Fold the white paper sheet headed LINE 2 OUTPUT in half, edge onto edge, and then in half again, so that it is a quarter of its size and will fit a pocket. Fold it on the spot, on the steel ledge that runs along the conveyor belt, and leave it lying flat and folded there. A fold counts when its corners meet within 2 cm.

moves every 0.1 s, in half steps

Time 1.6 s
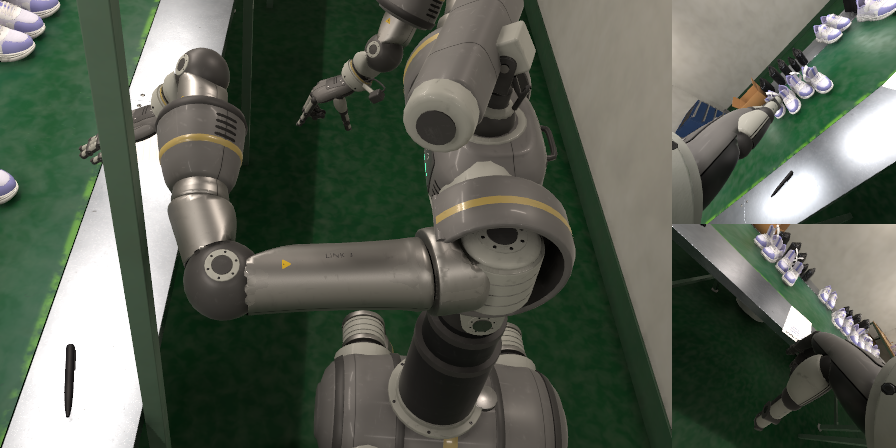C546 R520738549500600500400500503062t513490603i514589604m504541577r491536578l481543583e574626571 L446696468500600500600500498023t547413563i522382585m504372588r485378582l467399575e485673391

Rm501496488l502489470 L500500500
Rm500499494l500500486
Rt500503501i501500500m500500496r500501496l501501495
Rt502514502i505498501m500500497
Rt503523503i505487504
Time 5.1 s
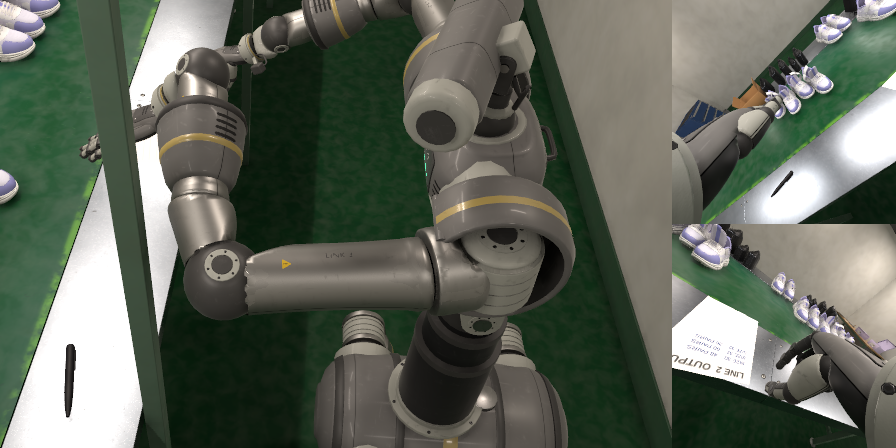C546 R458751589479598497405480526011t517523605i518556605m505537562r491534556l482533550e562678581 L446696468500600500600500498023t547413563i522381584m504373588r485378582l467396571e485673391

R416494480500494497500e433536483
R426488468503490491500e435524482
R441486457503486486500e442512483
R450478454503482486500e446502484
R455472454504480487500e450494483
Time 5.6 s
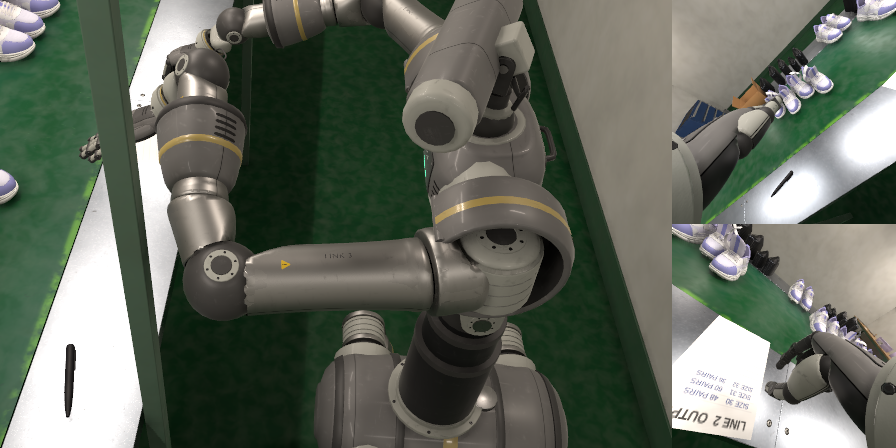C546 R440747579489599496401490513011t517523605i518556605m505537562r491534556l482533550e544683577 L446697468500600500600500498024t547413563i522381584m504373588r485378582l467396571e485673391

R461468454505478489500e453490483
R467466457504480490500e457488484
R470468462503482491500e462486485
R472468468504482493500e467484488
R480470472504484496500e474486489 Lm500498497
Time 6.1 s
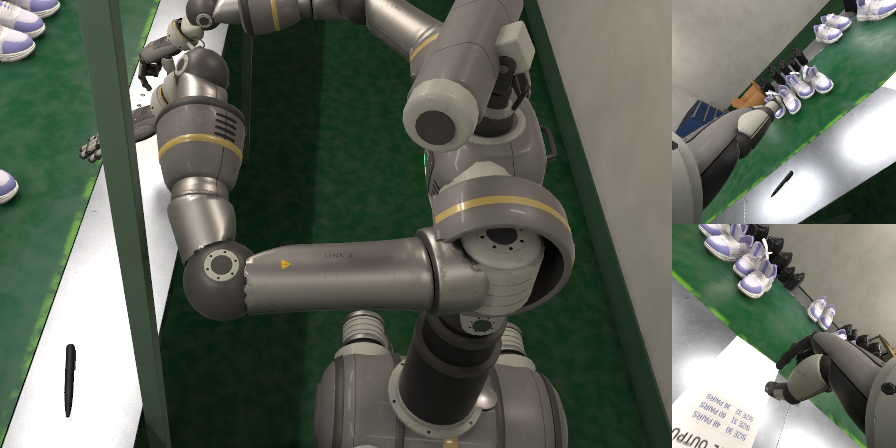C546 R432738569498600499400498494011t517523605i518556605m505537562r491534556l482533550e533680572 L446697468500600500600500498024t547413563i522381584m504373588r485378582l467396571e485673391

R485476478503488497500e481490490 Li500499499
R491484486503492497500e487492493
R496492493 Li500498498
R497498497 Lm500498497
hold
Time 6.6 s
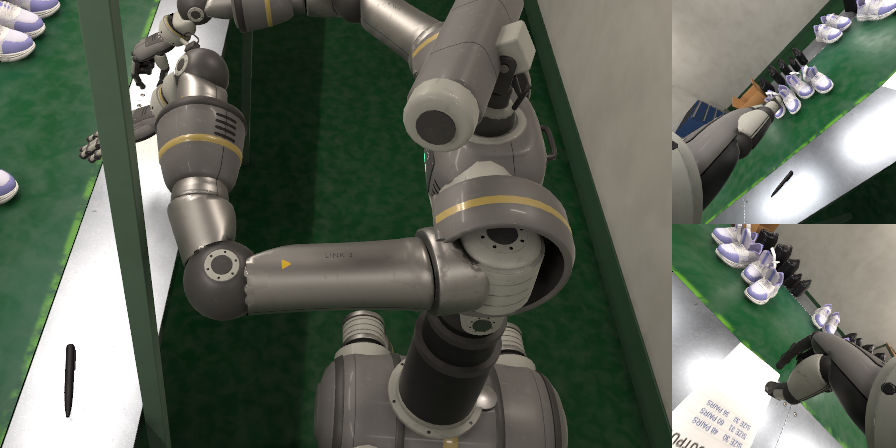C546 R430735566500600500401500489011t517523605i518556605m505537562r491534556l482533550e530678571 L446697468500600500600500498024t547413563i522379582m504373588r485378582l467396571e485673391

hold
Li500500499
hold
L497504506500504500500
L492516517503512500500i500500499
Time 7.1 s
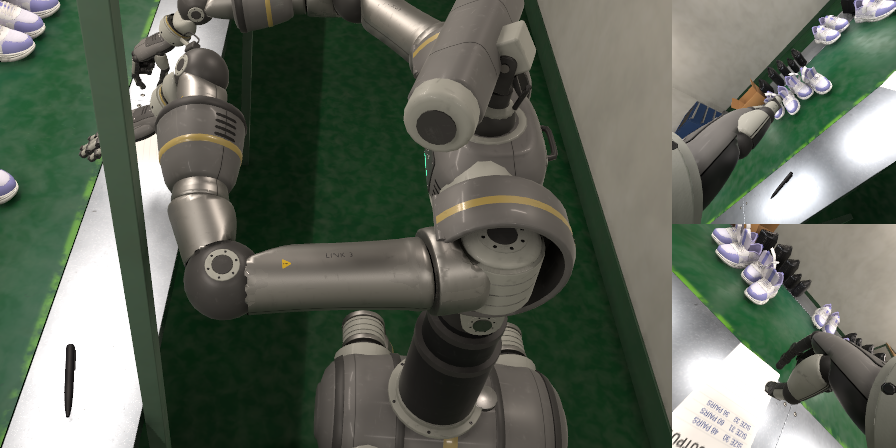C546 R430735566500600500401500489011t517523605i518556605m505537562r491534556l482533550e530678571 L446697469500600500600500495023t547413563i522381584m504373589r485378582l467396571e485673391

L485532536506522500500i500500499e500532514
L477546550508534500500e502550521
L473560563510544501500i500499499e506560525
R500498500 L470568568511548508500i501496496e510568529
L472576573513550515500e516576532
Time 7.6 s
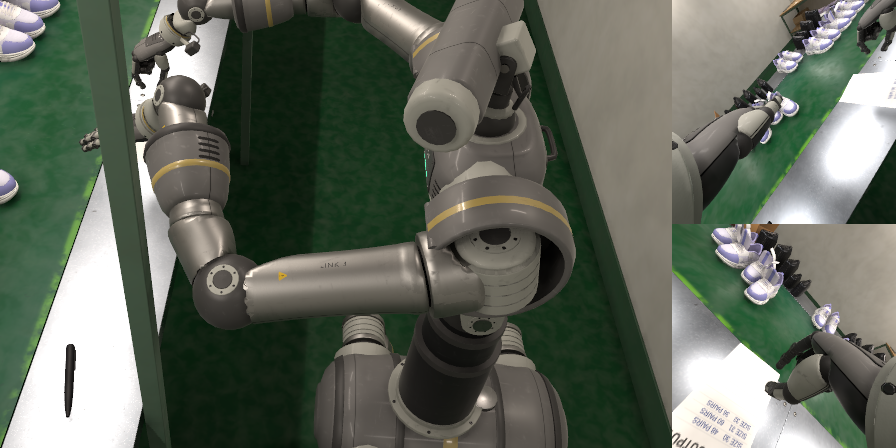C546 R430735566500600500401500489011t517523605i518556605m505537562r491534556l482533550e530678571 L439713485499600509591505459023t547413563i522381584m504373589r485378582l467396571e486686397

L472582573513550521500e520580534
L473584566512546525500i500499499e526578533
L480580556512540528500e530572532
L488572547509534528500i500499499e532564528
L492564537508526527500e529554525
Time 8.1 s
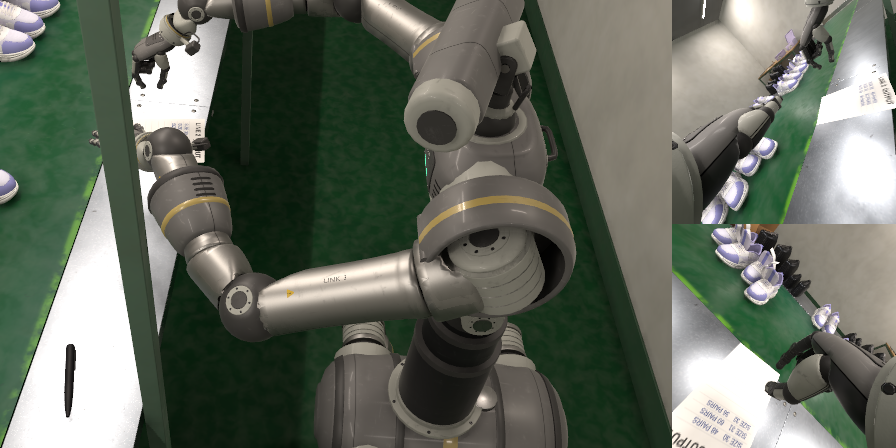C546 R430735566500600500401500489011t517523605i518556605m505537562r491534556l482533550e530678571 L433734501481596521565528429024t547413563i523380582m504373589r485378582l467396571e494706406

L493552527506518523500i500499499e524542518
L498534517503512514500e516528512
L502516507502506507500
hold
hold
hold
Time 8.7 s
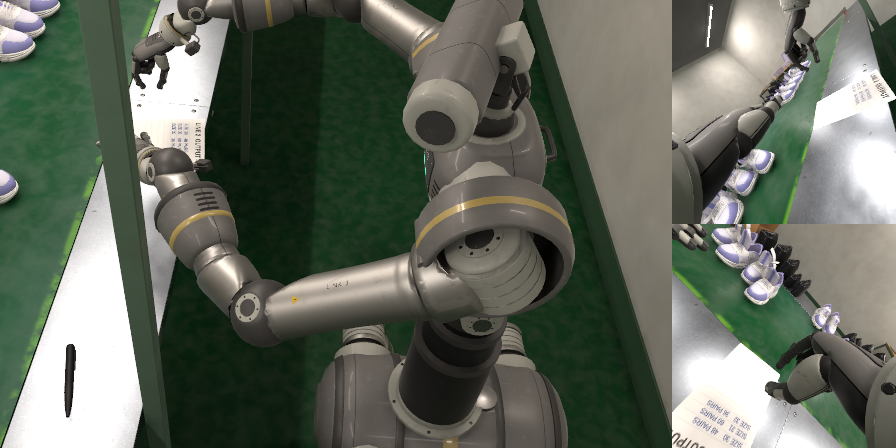C546 R430735566500600500401500489011t517523605i518556605m505537562r491534556l482533550e530678571 L433740504474593525556536425024t547413563i523379581m504373589r485378582l467396571e497712409

hold
R500508500499500499500 L497508500e503510503
R499524499e499538501 L499524501e504536507
R497544500500500497500e500568506 L500544500500500497500e503568508
R499560501e499580510 L500558500e502586507
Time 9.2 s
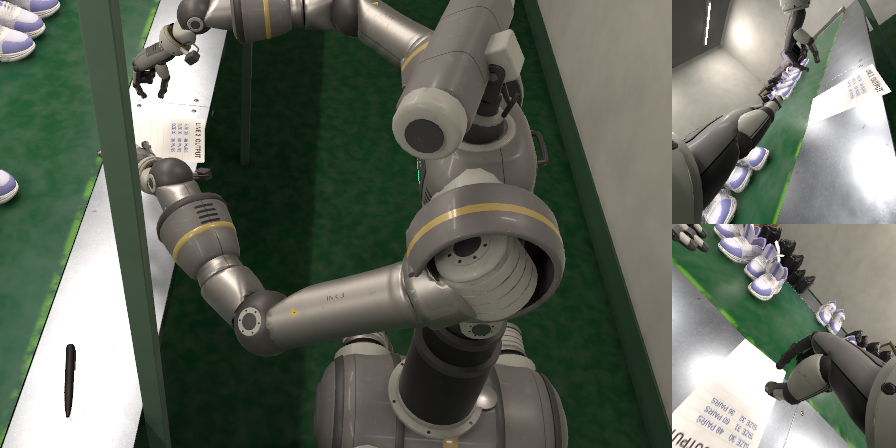C546 R430742566502600500401502490011t517523605i518556605m505537562r491534556l482533550e529686571 L433748504476594525557535425025t547413563i523379581m504373588r485378582l467396571e498720410

R499560501500500497500e502576510 L497560500499500499500e502586507
R501548501e500566511 L500548500e497578506
R501538501e502556513 L500536500e494572503
R500534500e503550514 L500534500e494570503
R499530499500500503500e503550514 L500532500501500501500e494570506
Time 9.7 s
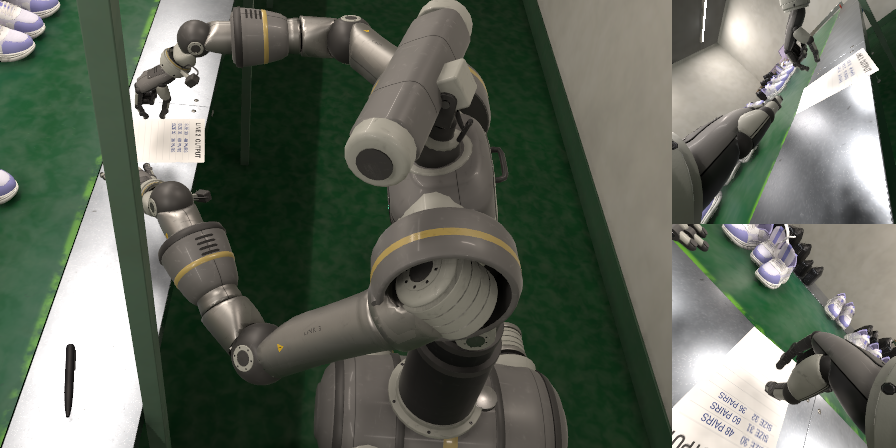C546 R430755566502600500401502490011t517523605i518556605m505537562r491534556l482533550e530704575 L433760504476594525557534425025t547413563i523379581m504373588r485378582l467396571e497742411

R500518500e506544514 L500518500500500503500e495568509
R500500500500500503500e506532511 L500500500500500503500e495550511
R500490500500500503500e504514504 L500490500500500503500e500520508
Le503500503
hold
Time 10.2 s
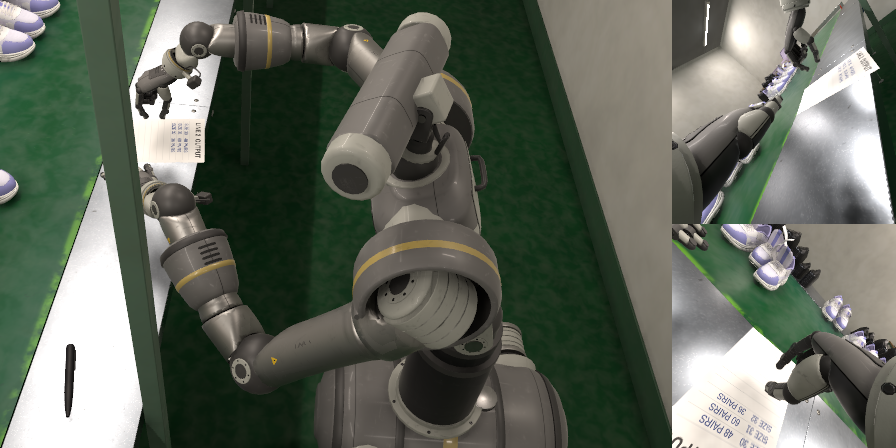C546 R430754566500600500401500490011t517523605i518556605m505537562r491534556l482533550e531711577 L433760504474593525556536425025t547413563i523379581m504373588r485378582l467396571e497752413

hold
R497526500 L496526501e496500490
R497536500 L499536501500498500500e491496483
R499526499 L499526499
hold
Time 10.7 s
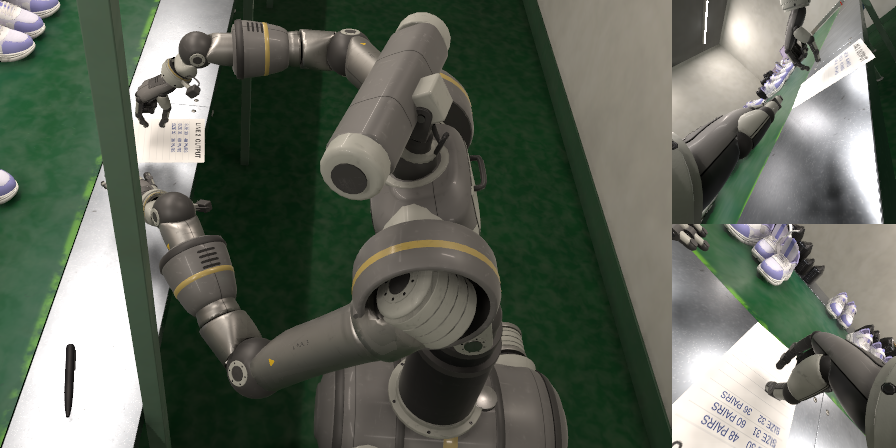C546 R430760566500600500401500489011t517523605i518556605m505537562r491534556l482533550e530713576 L432766504474593525557536426025t547413563i523379581m504373588r485378582l467396571e496752411

hold
R501532501500498500500
R500560500
R500552497 Lm500498497
R501528499
